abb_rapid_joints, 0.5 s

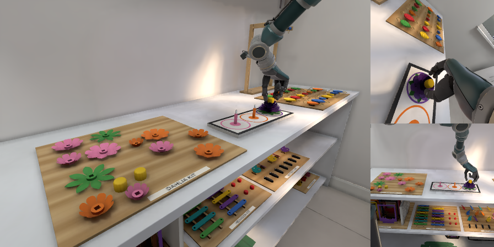R joints 33 85 -79 72 60 -63 128, 262 -699 80, -1 0 -100, -52 -86 1, 40, tips 15 19 124, 24 75 126, 6 74 126, -10 40 66, -22 39 59. Torso joints 813. Base. Camera 100 158 261, 54 -77 -35, -82 -57 -2
MoveAbsJ [33.5,85.4,-78.7,72.2,60.4,-63.2,127.6], vmax, fine, tool0;
g_MoveTo 40.1;
Set_thumb [15.0,19.2,124.1];
Set_index [23.9,74.5,125.7];
Set_middle [5.9,74.1,125.7];
Set_ring [-9.7,40.5,66.3];
Set_little [-21.5,39.0,59.3];
Set_torso [812.8];
Set_base [0.0,0.0,0.0];

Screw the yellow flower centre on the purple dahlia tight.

MoveAbsJ [29.5,90.5,-81.0,79.2,50.0,-48.2,121.0], vmax, fine, tool0;
g_MoveTo 40.0;
Set_thumb [15.2,18.9,124.1];
Set_index [23.8,74.6,125.7];
Set_middle [5.9,74.1,125.6];
Set_ring [-9.7,40.5,66.4];
Set_little [-21.4,39.0,59.4];
